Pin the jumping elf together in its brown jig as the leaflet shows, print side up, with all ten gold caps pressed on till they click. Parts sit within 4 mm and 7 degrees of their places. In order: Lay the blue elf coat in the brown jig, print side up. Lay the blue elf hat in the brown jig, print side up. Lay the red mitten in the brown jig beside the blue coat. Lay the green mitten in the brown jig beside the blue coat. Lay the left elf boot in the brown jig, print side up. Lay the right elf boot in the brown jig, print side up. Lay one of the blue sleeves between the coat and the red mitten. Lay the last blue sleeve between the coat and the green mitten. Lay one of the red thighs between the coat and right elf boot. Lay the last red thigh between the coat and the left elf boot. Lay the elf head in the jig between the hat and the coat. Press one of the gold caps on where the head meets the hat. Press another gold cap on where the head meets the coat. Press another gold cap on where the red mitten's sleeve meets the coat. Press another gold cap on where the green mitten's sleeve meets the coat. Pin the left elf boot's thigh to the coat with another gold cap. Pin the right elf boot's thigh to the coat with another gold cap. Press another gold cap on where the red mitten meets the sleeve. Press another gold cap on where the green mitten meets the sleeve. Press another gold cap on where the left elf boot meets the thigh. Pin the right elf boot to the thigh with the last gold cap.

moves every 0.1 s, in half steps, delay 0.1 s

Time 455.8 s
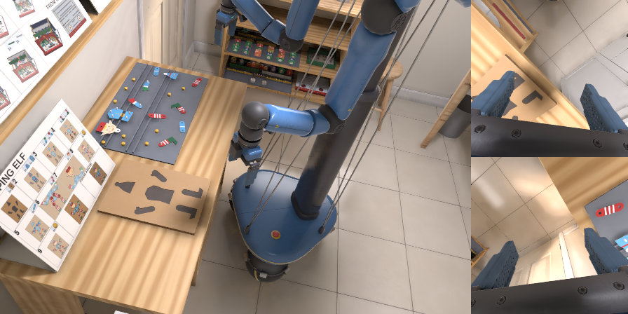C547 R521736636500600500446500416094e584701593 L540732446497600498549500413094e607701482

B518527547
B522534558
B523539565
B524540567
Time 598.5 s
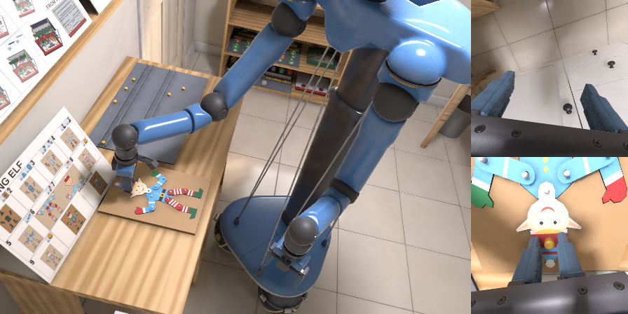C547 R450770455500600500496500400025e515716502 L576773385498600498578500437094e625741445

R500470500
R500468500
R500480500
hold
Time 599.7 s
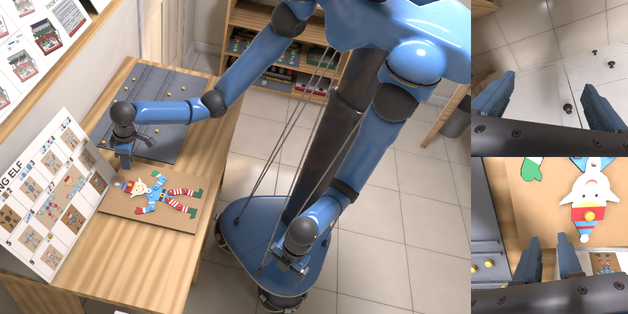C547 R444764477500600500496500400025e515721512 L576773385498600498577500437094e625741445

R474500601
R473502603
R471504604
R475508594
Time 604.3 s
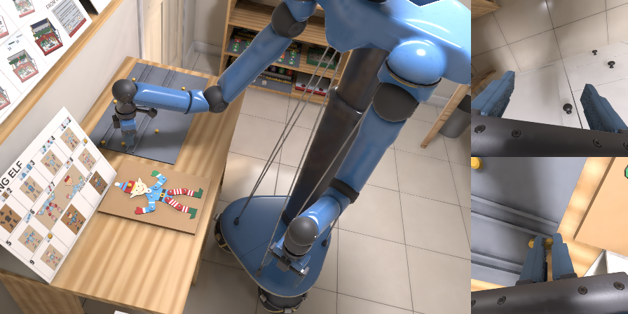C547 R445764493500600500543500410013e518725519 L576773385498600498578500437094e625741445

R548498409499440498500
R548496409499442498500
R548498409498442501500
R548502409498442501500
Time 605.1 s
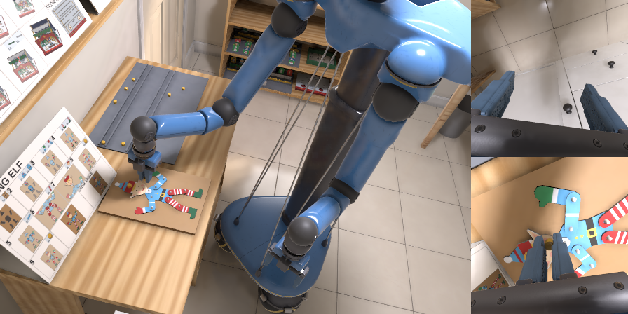C547 R465766456500600500596500471013e525724505 L576773385498600498578500437094e625741445

R508512483498488501500
R506512493498494501500
hold
hold
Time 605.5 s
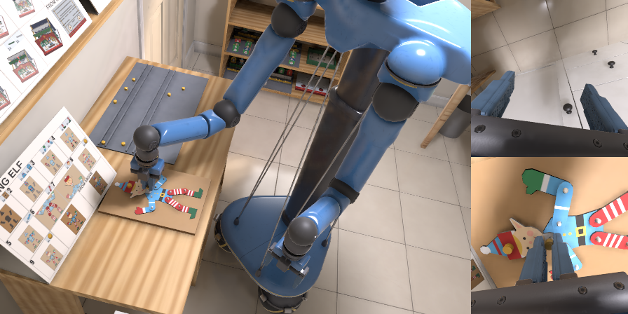C547 R467769452500600500598500479013e526724504 L576773385498600498577500437094e625741445

hold
R500502500
R499506498
R500510500
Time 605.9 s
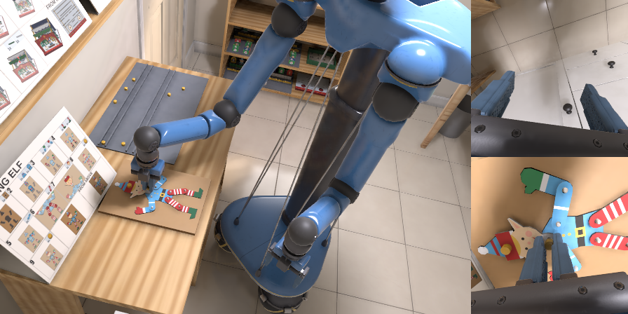C547 R467770452500600500598500479013e526724504 L576773385498600498578500437094e625741445

R500512500
R502514499
R502514499
R502514499
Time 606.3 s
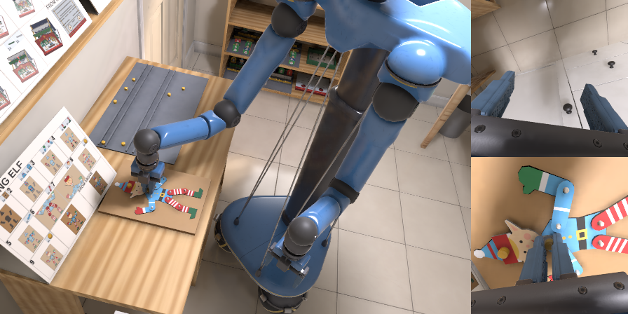C547 R467772452500600500598500479013e526724504 L576773385498600498577500437094e625741445

R500518500 L500500500
R502510499
R502504499
R502502499
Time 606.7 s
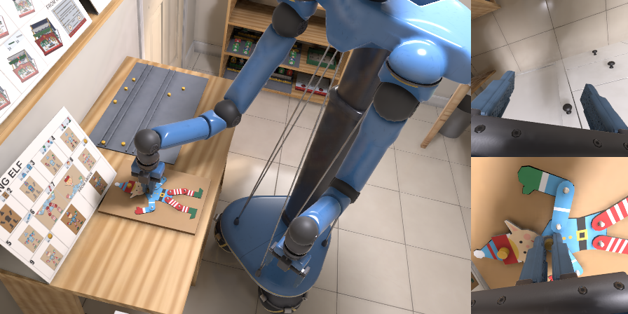C547 R467772452500600500598500479013e527725504 L576773386498600498577500437094e625741445

hold
hold
R502502499500500500514
R502502499500500500512
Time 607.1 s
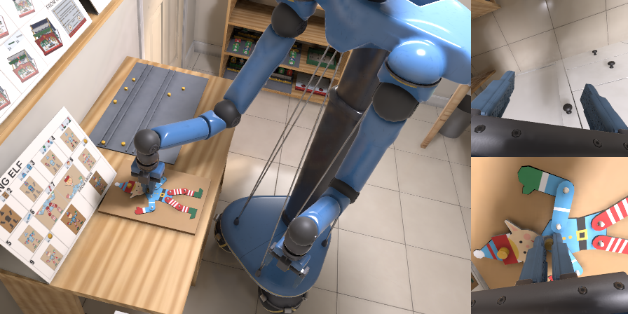C547 R467772452500600500598500479013e527725504 L576773386498600498578500437094e625741445

hold
hold
R500498500
R500494500
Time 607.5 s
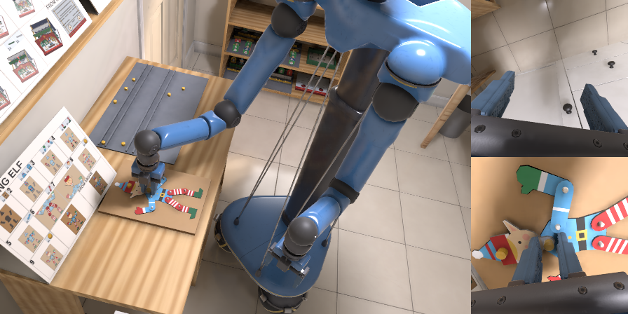C547 R467772452500600500598500479025e527725504 L576773385498600498578500437094e625741445

R498488501
R498480501
R501474502
R501470502
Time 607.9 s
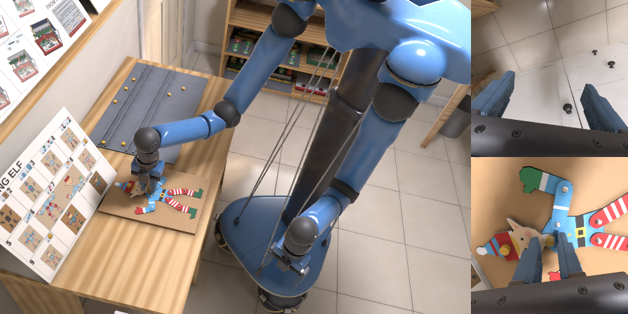C547 R467768452500600500598500479025e526724504 L576773385498600498578500437094e625741445

R500470500
R500480500
hold
hold
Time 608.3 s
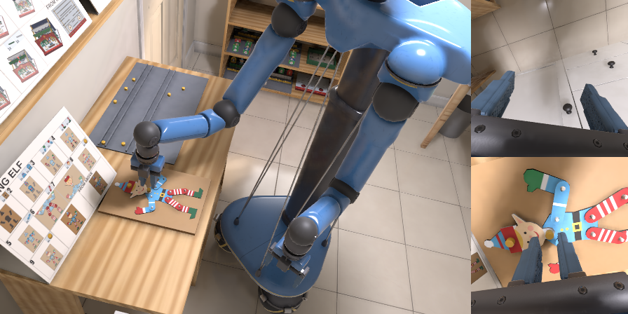C547 R467764452500600500598500479025e526724503 L576773385498600498578500437094e625741445

R500500500
R499500503
R499500513
R500500530
R498500551500502500500
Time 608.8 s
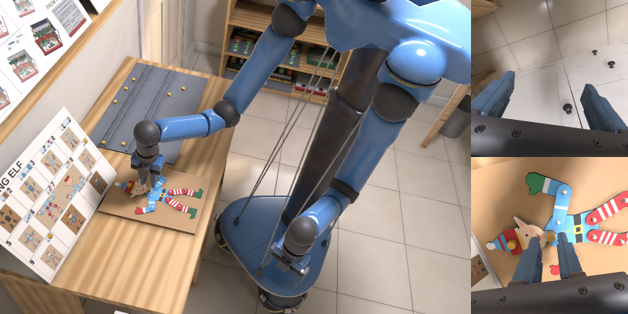C547 R467764455500600500598500479025e526725505 L576773385498600498578500437094e625741445

R495500570500504500500
R494500587498504505500
R492502597495504509500
R493502605495504509500
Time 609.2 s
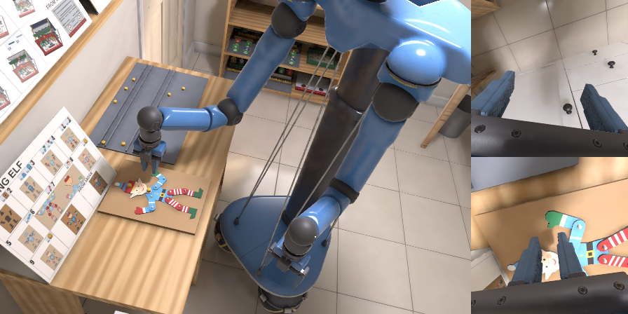C547 R465764474496600497597503476025e531731516 L576773385498600498577500437094e625741445

R495500609498504510500
R497498608500504509500
R494496607501504506500
R495498609502502506500
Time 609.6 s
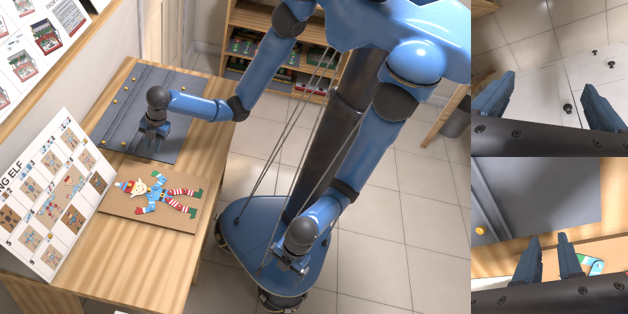C547 R464764498490599496596509473025e538736527 L576773385498600498578500437094e625741445

R495502609502504504500
R496508597502504499500
R498514581505502496500
R499518559505502496500
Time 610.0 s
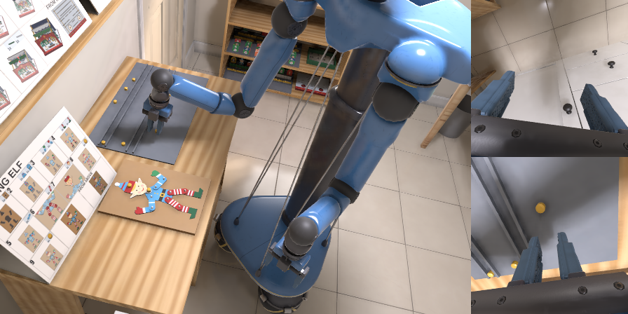C547 R463766519490599497595509472025e542738534 L576773386498600498578500437094e625741445

R499518538503502497500
R501514522503502492500
R502510510504500489500
R502506504501500493500
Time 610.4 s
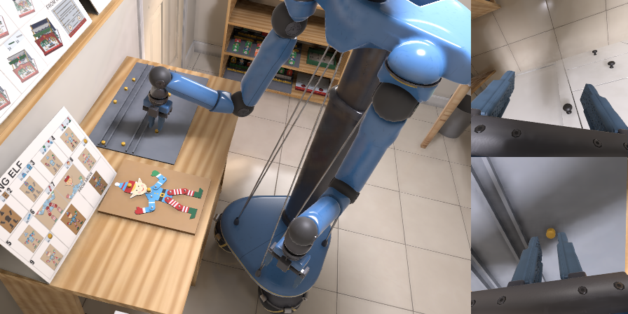C547 R463769525495600499596504471025e540738535 L576773385498600498578500437094e625741445

hold
hold
hold
R502510499500500496500
R502520499501500493500
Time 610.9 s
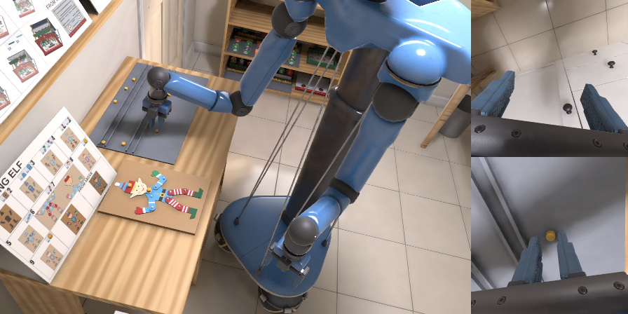C547 R463770525497600499596503471025e540737535 L576773385498600498577500437094e625741445

R500522500502500495500
R500520500
R500516500
R501508502
